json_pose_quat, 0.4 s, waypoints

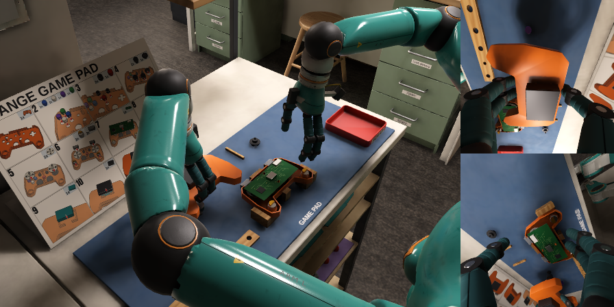R 496 -139 117, 7 12 -99, -86 51 0, 91, tips 0 -54 145, 12 54 147, -12 54 147. L 595 106 109, -1 -11 -99, 100 -4 0, 65, tips 0 45 145, 12 -38 146, -12 -38 147. Base. Camera 147 525 720, 47 -58 -66, -78 -63 0
{"right": {"position": [0.496, -0.139, 0.117], "rotation": [0.060, -0.491, 0.868, 0.035], "gripper": 0.091, "thumb": [0.000, -0.054, 0.145], "index": [0.012, 0.054, 0.147], "middle": [-0.012, 0.054, 0.147]}, "left": {"position": [0.595, 0.106, 0.109], "rotation": [0.037, 0.719, 0.693, -0.039], "gripper": 0.065, "thumb": [0.000, 0.045, 0.145], "index": [0.012, -0.038, 0.146], "middle": [-0.012, -0.038, 0.147]}, "base": [0.000, 0.000, 0.000]}

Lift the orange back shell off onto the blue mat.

{"right": {"position": [0.496, -0.139, 0.116], "middle": [-0.012, 0.053, 0.147]}, "left": {"position": [0.665, 0.218, 0.099], "rotation": [0.037, 0.719, 0.693, -0.037], "gripper": 0.050, "thumb": [0.000, 0.012, 0.138], "index": [0.012, -0.013, 0.140], "middle": [-0.012, -0.012, 0.141]}}
